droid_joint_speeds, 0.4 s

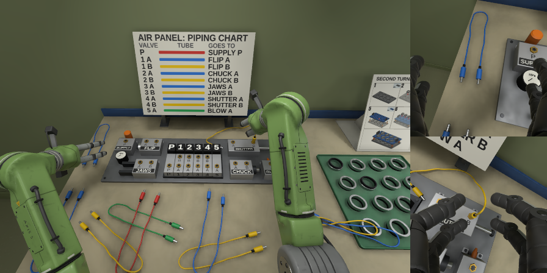R joints -4 -23 96 54 28 -100 94, 626 -173 174, 69 0 -72, 36 -87 34, 30, tips 19 -23 146, 18 23 147, -18 23 147, -18 -23 147. L joints 34 -35 83 75 45 -91 97, 540 420 120, 75 15 -64, 20 -98 0, 126, tips 18 74 147, 18 -74 147, -18 -74 147, -18 74 147. Torso joints 664. Base. Head 0 46. Camera 113 1 632, 70 0 -72, 0 -100 0

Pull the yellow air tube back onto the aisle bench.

[0.06, -0.14, 0.00, 0.08, -0.04, 0.20, 0.52, 0.77, 0.000, 0.000, 0.000, 0.000, 0.000, 0.000, 0.000, 0.000, 0.000, 0.000, 0.000, 0.000, 0.00, 0.00, 0.00, 0.00, 0.00, 0.00, 0.00, 0.00, 0.000, 0.000, 0.000, 0.000, 0.000, 0.000, 0.000, 0.000, 0.000, 0.000, 0.000, 0.000, 0.000, 0.000, 0.000, 0.000, 0.00, 0.00]
